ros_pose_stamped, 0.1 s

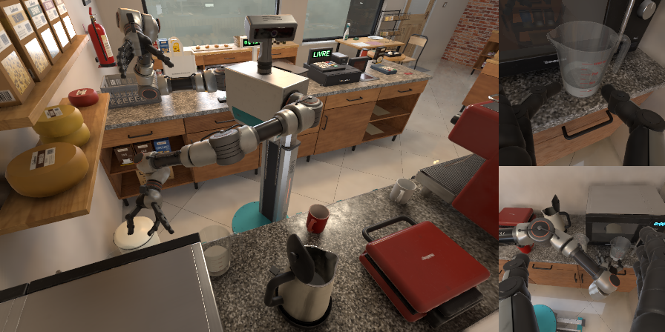R 525 -83 587, 25 87 -42, 96 -27 2, 126, tips 0 -75 145, 23 74 147, 0 74 147, -23 74 147. L 760 116 134, 68 65 -34, 69 -72 0, 48, tips 0 33 146, 23 -99 133, 0 -33 147, -23 -98 133. Base. Camera 841 726 824, -54 -56 -63, -72 69 1
right_pose: {position: {x: 0.5248, y: -0.0828, z: 0.5869}, orientation: {x: -0.665, y: -0.515, z: -0.436, w: 0.319}}
right_gripper: {position: 0.1261}
right_thumb: {thumb_x: 0.0000, thumb_y: -0.0753, thumb_z: 0.1451}
right_index: {index_x: 0.0230, index_y: 0.0736, index_z: 0.1467}
right_middle: {middle_x: 0.0000, middle_y: 0.0736, middle_z: 0.1467}
right_ring: {ring_x: -0.0230, ring_y: 0.0736, ring_z: 0.1467}
left_pose: {position: {x: 0.7598, y: 0.1158, z: 0.1337}, orientation: {x: -0.760, y: -0.303, z: -0.534, w: 0.214}}
left_gripper: {position: 0.0480}
left_thumb: {thumb_x: 0.0000, thumb_y: 0.0332, thumb_z: 0.1460}
left_index: {index_x: 0.0230, index_y: -0.0985, index_z: 0.1328}
left_middle: {middle_x: 0.0000, middle_y: -0.0325, middle_z: 0.1475}
left_ring: {ring_x: -0.0230, ring_y: -0.0980, ring_z: 0.1333}
base: {forward: 0.0000, left: 0.0000, turn_left: 0.000}

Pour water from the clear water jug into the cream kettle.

right_pose: {position: {x: 0.5248, y: -0.0830, z: 0.5869}, orientation: {x: -0.665, y: -0.515, z: -0.436, w: 0.319}}
left_pose: {position: {x: 0.7597, y: 0.1159, z: 0.1337}, orientation: {x: -0.760, y: -0.303, z: -0.534, w: 0.214}}
left_gripper: {position: 0.1117}
left_thumb: {thumb_x: 0.0000, thumb_y: 0.0714, thumb_z: 0.1467}
left_index: {index_x: 0.0230, index_y: -0.0795, index_z: 0.1447}
left_middle: {middle_x: 0.0000, middle_y: -0.0669, middle_z: 0.1481}
left_ring: {ring_x: -0.0230, ring_y: -0.0805, ring_z: 0.1442}
base: {forward: -0.0002, left: 0.0001, turn_left: 0.000}
